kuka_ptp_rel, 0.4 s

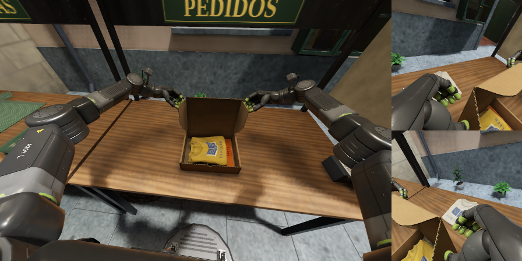R joints 82 31 -82 36 139 -67 -13, 636 -188 1077, -32 71 -63, 93 37 -5, 40, tips 15 20 124, 21 74 125, 4 74 125, -12 75 122, -27 77 110. L joints 83 36 -87 51 140 -55 -4, 627 158 1076, -28 -73 -63, -95 32 5, 39, tips 15 -20 125, 21 -74 125, 4 -74 125, -12 -75 121, -27 -77 109. Torso joints 370. Base. Camera 76 9 1464, 69 8 -72, 11 -99 0

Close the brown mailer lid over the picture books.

R: PTP_REL {A1 -0.87, A2 1.82, A3 0.21, A4 8.61, A5 -1.90, A6 5.60, A7 3.72}
R: GRIP(39.7)
L: PTP_REL {A1 -0.12, A2 -0.03, A3 -0.30, A4 5.38, A5 -2.44, A6 4.54, A7 3.51}
L: GRIP(39.1)
